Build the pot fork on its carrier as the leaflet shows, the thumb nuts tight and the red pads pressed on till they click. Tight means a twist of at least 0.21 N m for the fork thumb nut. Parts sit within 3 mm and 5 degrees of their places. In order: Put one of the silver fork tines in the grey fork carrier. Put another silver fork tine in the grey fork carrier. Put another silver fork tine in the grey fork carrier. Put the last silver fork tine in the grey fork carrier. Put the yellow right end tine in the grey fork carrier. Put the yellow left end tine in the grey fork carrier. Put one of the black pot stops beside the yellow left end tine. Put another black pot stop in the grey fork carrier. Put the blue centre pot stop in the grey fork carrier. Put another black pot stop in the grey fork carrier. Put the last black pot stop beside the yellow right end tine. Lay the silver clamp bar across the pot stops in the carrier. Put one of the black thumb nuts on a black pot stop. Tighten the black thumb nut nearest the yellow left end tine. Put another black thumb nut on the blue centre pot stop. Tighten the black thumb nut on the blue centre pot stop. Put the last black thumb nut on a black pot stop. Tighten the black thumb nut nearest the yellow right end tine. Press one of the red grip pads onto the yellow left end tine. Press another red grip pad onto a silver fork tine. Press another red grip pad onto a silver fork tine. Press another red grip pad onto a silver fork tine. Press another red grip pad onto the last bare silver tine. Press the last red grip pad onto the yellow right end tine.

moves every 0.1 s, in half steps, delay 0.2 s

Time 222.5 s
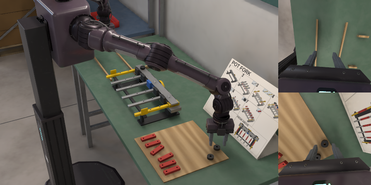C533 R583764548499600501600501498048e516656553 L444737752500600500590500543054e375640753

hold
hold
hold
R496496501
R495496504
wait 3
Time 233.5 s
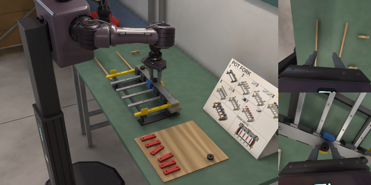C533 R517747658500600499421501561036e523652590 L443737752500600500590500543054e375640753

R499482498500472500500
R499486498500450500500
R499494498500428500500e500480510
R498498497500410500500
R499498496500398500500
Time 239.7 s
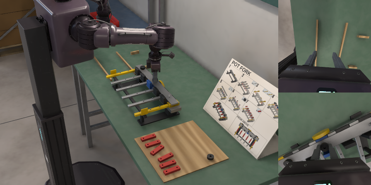C533 R517747658499600500486500401027e523652590 L443737752500600500590500543054e375640753

R505498496499606498500e500494510
R505498496499606498500
R504498495499604498500e500494510
R504496495499604498500
R504496495499606498500e500498510
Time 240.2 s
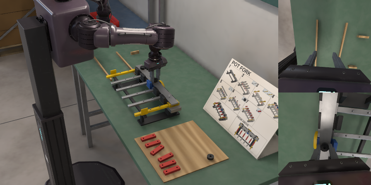C533 R517747659500600500409500459027e523652590 L443737752500600500590500543054e375641753

R502496496499606498500e500492510
R501496494499600498500
R501496494499582498500e499498506
R501496494500562500510e500490510
R501496494500534500508
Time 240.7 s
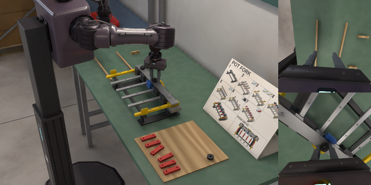C533 R517747659500600500413500549027e523652590 L444737752500600500590500543054e375641753

hold
hold
hold
hold
R498498497500496500500
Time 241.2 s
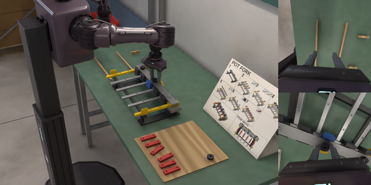C533 R518747658500600500421500561035e523651590 L444737752500600500590500543054e375641753

R499490498500486500500
R499482498500472500500
R499486498500450500500
R498496497500430500500
R498500497500410500500e499478513
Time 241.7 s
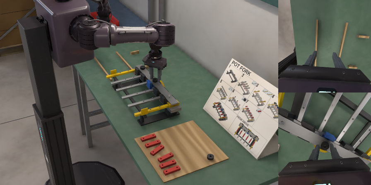C533 R517745658500600500406500535035e523649590 L443737752500600500590500543054e375641753

R500498497500398500500
R499498498500394500500
R498498497500392500500e496478518
R498498497500392500500
R500498497500392500500
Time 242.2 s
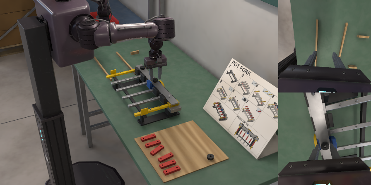C533 R517745658500600500419500441035e523642592 L443737752500600500590500543054e375641753

R500498497500392500500e496472515
R500500497500392500500
R498498497500392500500
R499498496500392500500e491472521
R500498497500392500500
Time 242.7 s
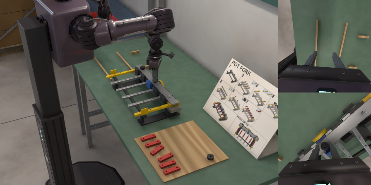C533 R517745658500600500499500400035e522635596 L443737752500600500590500543054e375640753

R499498498500392500500e495490514
R498498497500392500500
R499500496501392502500e500500503
R500498497500392500500e501504502
R500500497500392500500e501506502
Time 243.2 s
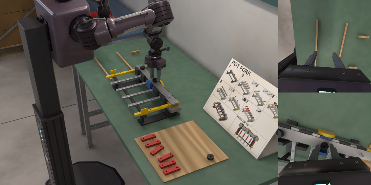C533 R517745658500600500586500448035e520631598 L443737752500600500590500543054e375641753

R499500498500390500500e501508502
R498498497500392500500
R498498497498392501500e499502506
R500498497498392501500e501506502
R500500497500392500500e502504499
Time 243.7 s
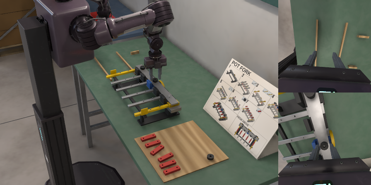C533 R517745658500600499582500557035e520631598 L443737752500600500590500543054e375641753

R500500497500394500500
R498500497500410500500
R498498497500432500500
R498498497500464500500
R499498498500488500500
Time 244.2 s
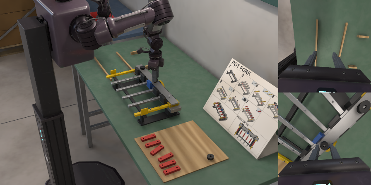C533 R517745658501600500518500598035e520628600 L444737752500600500590500543054e375641753

R500498497
hold
hold
hold
R498506497
R498512497
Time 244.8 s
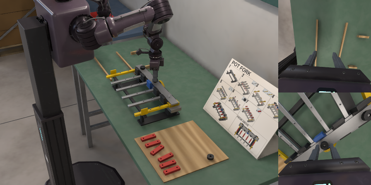C533 R517745658501600500513500599035e519628600 L444737752500600500590500543054e375641753

R500512497
R500508497
hold
R498500497
R498500497501500502465
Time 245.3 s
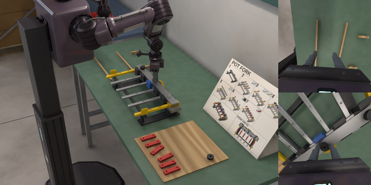C533 R517747658501600500513500599035e520629601 L444737752500600500590500543054e375641753

hold
R500498497
hold
hold
hold
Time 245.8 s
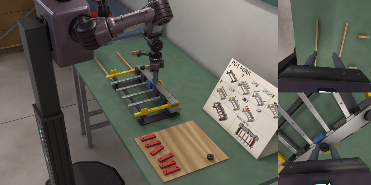C533 R517747658500600500513500599031e520630600 L443737752500600500590500543054e375641753

R499498498500504500500
R499498498500524500500
R499498498500548500500
R499498498500574500500
R499498498500594500500
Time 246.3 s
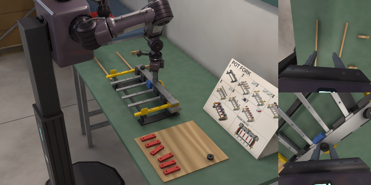C533 R517747658500600500526500597028e520631599 L444737752500600500590500543054e375641753

R499498498500604500500
R499498498500604500500
R500498500500604500500
R500498500502606499500
R500498500502606499500e503522493
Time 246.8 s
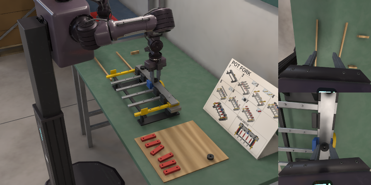C533 R517747658500600499592500539028e522639595 L443737752500600500590500543054e375641753

R503498500502604499500
R503498500500604497500
R503498500500606497500
R503498500500606497500
R504498499500604497500
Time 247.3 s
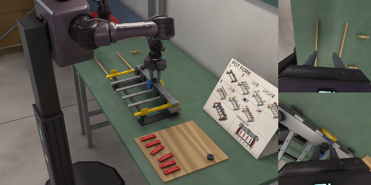C533 R517747658500600499582500443028e523646592 L443737752500600500590500543054e375640753

R504498499500604497500e500518500
R504498499500606497500 Le506502501
R504498499500606497500
R505498496500604497500e500504503
R505498496500604497500
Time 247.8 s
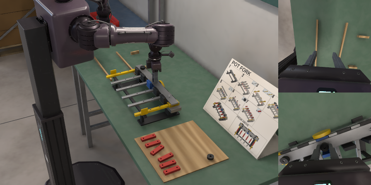C533 R517747658500600500496500400028e523652590 L443737752500600500590500543054e375641753

R505498496499606498500e500500503
R505498496500606497500e500494503
R504498495500604497500e500500503
R504498495499604498500e500496507
R504498495499604498500
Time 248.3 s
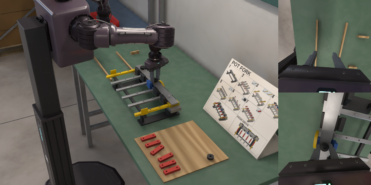C533 R517747659500600500413500450028e523652590 L443737752500600500590500543054e375640753

R502498496499606498500e500496503
R501498494499602498500
R501498494499582498500e499504506
R501498494499560498510
R501498494499534498507
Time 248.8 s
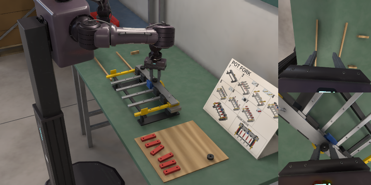C533 R517748659500600500410500543028e523653590 L444737752500600500590500543054e375641753

hold
hold
hold
hold
R498496497500496500500
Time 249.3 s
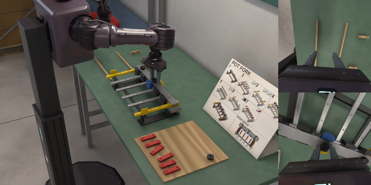C533 R518747658500600500421500562035e523653589 L444737752500600500590500543054e375641753

R499488498500486500500e501480504
R499482498500470500500e501466512
R499486498500450500500e500466510
R498496497500430500500
R498498497500412500500
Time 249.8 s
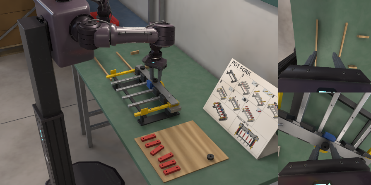C533 R518745658500600499412500547035e523647591 L444737752500600500590500543054e375640753

R499498496500398500500
R500498497500392500500e498474514
R498500497500392500500
R499498498500392500500
R500498497500392500500
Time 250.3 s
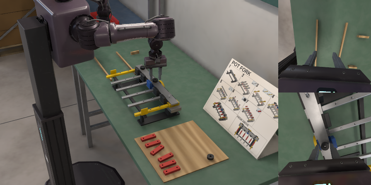C533 R517745658500600499409500459035e523641593 L444737752500600500590500543054e375641753

R500498497500392500500
R498500497500392500500
R498500497500392500500
R499498496500392500500
R500498497500392500500e491470521
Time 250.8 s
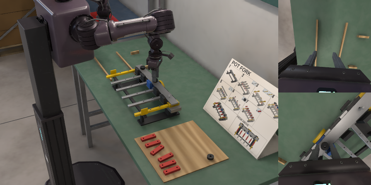C533 R517745658501600500489500401035e522636595 L443737752500600500590500543054e375641753

R499498498498392501500
R499498498498392501500e497494510
R498498497501392502500e502504496
R499500496501392502500e502506496
R502500496500392500500e500502503
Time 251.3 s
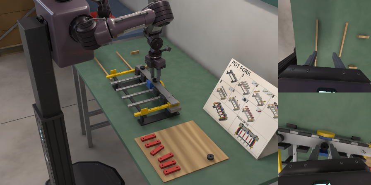C533 R517745659500600499580499440035e521631598 L443737752500600500590500543054e375641753

R500500497500392500500e499502506
R499498498500392500500e499498506
R498498497500392500500e499500506
R498498497500392500500e500504503
R499498496500392500500e500502503
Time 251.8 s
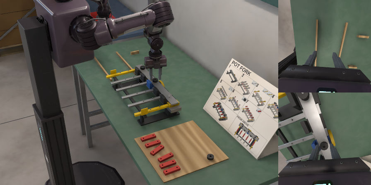C533 R517745658500600500592500538035e520631598 L443737752500600500590500543054e375641753

R500498497500394500500
R499500498500410500500
R499500498498432501500
R498498497498462501500
hold
